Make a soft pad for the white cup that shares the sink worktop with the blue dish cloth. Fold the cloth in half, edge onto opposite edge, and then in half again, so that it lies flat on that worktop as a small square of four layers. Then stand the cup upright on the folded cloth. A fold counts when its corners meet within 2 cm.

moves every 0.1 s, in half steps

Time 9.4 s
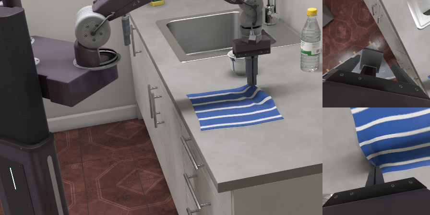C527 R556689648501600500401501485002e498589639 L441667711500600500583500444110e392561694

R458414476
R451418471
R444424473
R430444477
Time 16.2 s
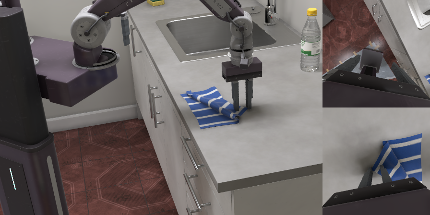C527 R544695618500600500402500481028e496585623 L440666711500600500583500444110e392561694

hold
hold
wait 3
R497500501
R497502501500500500492
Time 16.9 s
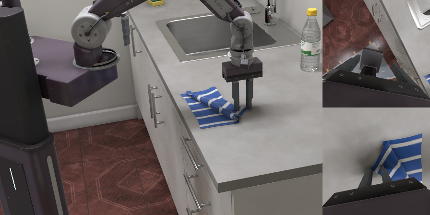C527 R544695618500600500402500481028e496585623 L441666711500600500583500444110e392561694

R496504501
hold
R497504501500500500492
hold
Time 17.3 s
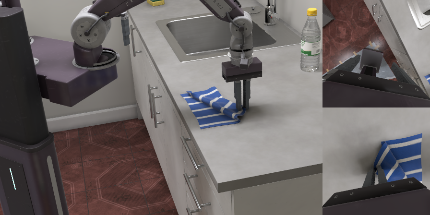C527 R544695618500600500402500481012e496585623 L440666711500600500583500444110e392561694

R498504499500500500495
hold
R497504501500500500497
hold
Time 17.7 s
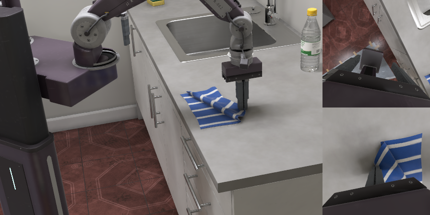C527 R544695618500600500402500481002e496585623 L440666711500600500583500444110e392561694

hold
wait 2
R494488498500494500500
R489476494500488500500
R481456487500478500500
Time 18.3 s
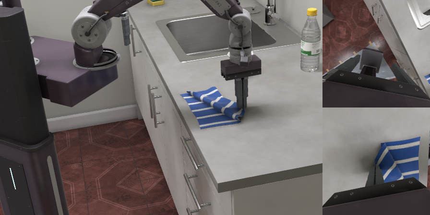C527 R543692617500600500403500475002e495583623 L441666711500600500583500444110e392561694

R472440482503470499500
R465438478509468492500
R461448477514468488500
R460456474517468487500
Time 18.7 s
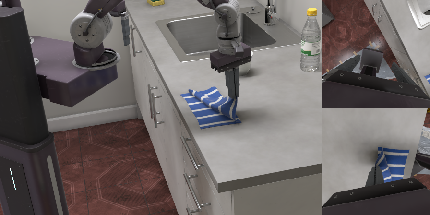C527 R536681613506599508412509453002e486573619 L440666711500600500583500444110e392561694

R460462474520468485500
R460476474518470483500
R459488476519472481500
R461500477520474479500
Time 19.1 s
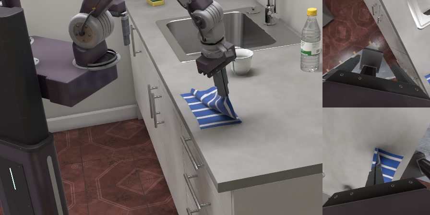C527 R528676608516596524426528439002e476567612 L441666711500600500583500444110e392561694

R463508477520474477500
R463514477518474477500
R465518478518474477500
R466524481520480477500
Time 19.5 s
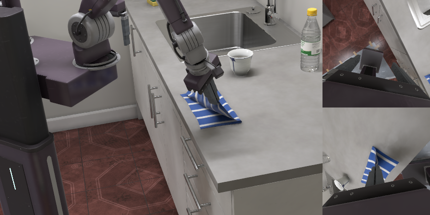C527 R522679603525589539441546433002e473569601 L440666711500600500583500444110e392561694

R468532481520486477500
R471538484520490477500
R475542486520490477500
R480536489518492483500
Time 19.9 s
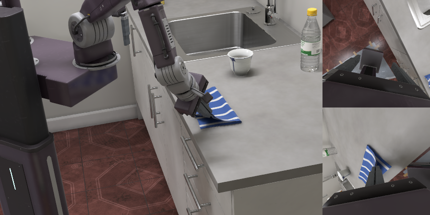C527 R516688599536575556458566438002e472579586 L440666711500600500583500444110e392561694

R485526493513496487500
R490514497506498494500
hold
hold
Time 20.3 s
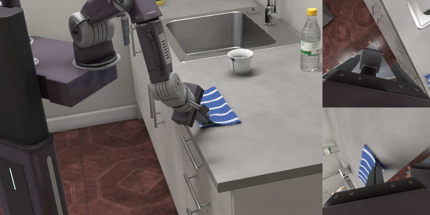C527 R514691598538571560461571441002e472585580 L440666711500600500583500444110e392561694

hold
hold
hold
R499498502501500498500
R501500504
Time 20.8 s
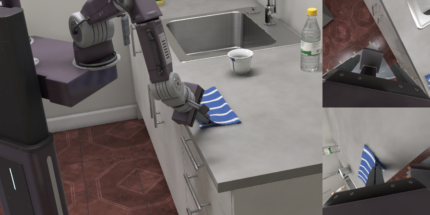C527 R514691598538571560462571441002e472585580 L440666711500600500583500444110e392561694

hold
hold
hold
R496500501500500500510
R493502502500500500509
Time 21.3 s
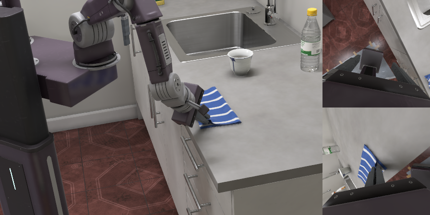C527 R514691598538571560462571441012e472586580 L440666711500600500583500444110e392561694

R493500502
R497494501500500500504
R498490499
R497486497
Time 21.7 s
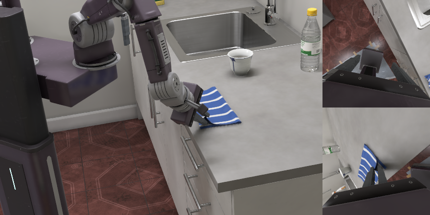C527 R514691598538570560462571441012e471585580 L440666711500600500583500444110e392561694

R489472488
R483460480497498501503
R488458479489490503500
R499464489478478503506
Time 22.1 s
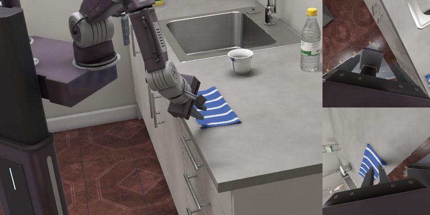C527 R512683594535574558464567435024e468580582 L440666711500600500583500444110e392561694

R511478504465466505500
R521492513455458508504
R526500517450452511500
R527504515448452510500
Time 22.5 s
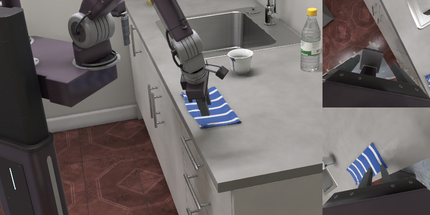C527 R516682596514591538485540410028e473572595 L441666711500600500583500444110e392561694

R527510513449452508500
R526516511451454509500
R524522510453458508500
R523528507460464506500
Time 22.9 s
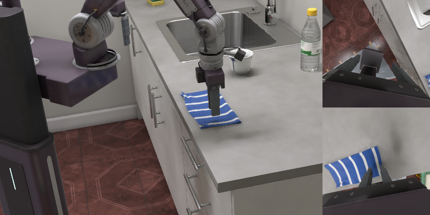C527 R522686599501600507515507401028e480571609 L440666711500600500583500444110e392561694

R515530507476478503500
R505528504
R498516499498498499500
hold
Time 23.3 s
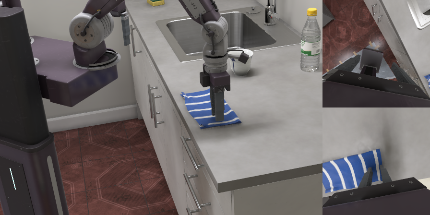C527 R523691599499600499522500402028e485574613 L441666711500600500583500444110e392561694

hold
R497498501
hold
R498502499
